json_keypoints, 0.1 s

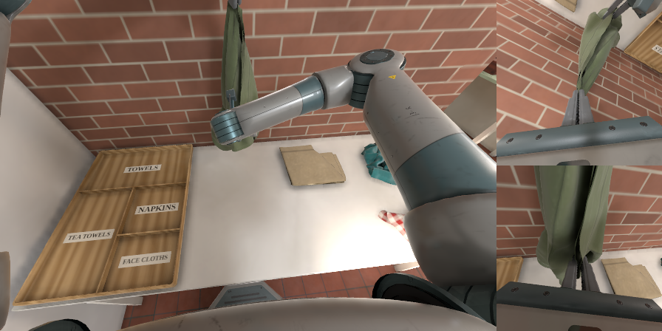R 686 -54 1132, 77 -21 -60, -27 -96 0, 10. L 737 -44 1487, 70 0 -71, -40 82 -40, 3. Base. Head -7 51. Camera 134 -9 1571, 63 -7 -78, -11 -99 0
{"right": {"points": [593.6, -28.6, 1204.5, 689.9, -39.5, 1132.3, 682.0, -68.3, 1132.2]}, "left": {"points": [652.6, -44.1, 1571.7, 732.6, -35.1, 1481.9, 741.7, -53.8, 1491.1]}, "base": [0.0, 0.0, 0.000], "head": [-0.114, 0.884]}

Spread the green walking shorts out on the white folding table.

{"right": {"points": [593.0, -28.7, 1204.5, 689.0, -40.5, 1132.2, 681.6, -67.5, 1132.1]}, "left": {"points": [652.1, -43.9, 1572.4, 732.3, -34.9, 1482.9, 741.4, -53.6, 1492.1]}, "base": [0.1, -0.1, 0.000]}
